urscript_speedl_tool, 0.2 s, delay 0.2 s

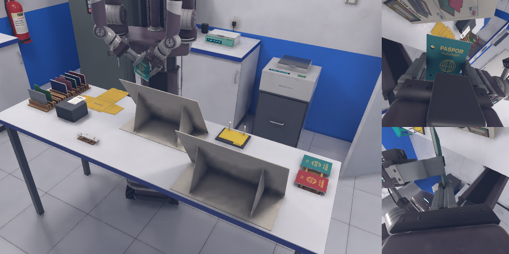R -255 613 1513, 73 67 9, -68 72 15, 5. L -222 646 1466, -68 72 14, -73 -66 -17, 87. Base. Camera 915, 2 56 83, 100 -3 0

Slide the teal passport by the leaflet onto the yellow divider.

speedl(in_tool([-0.002, 0.003, 0.001, 0.00, 0.00, 0.00]), a=5) # right
rq_move(190) # right
speedl(in_tool([0.000, 0.000, 0.000, 0.00, 0.00, 0.00]), a=5) # left
rq_move(49) # left
set_base([0.000, 0.000, 0.00])
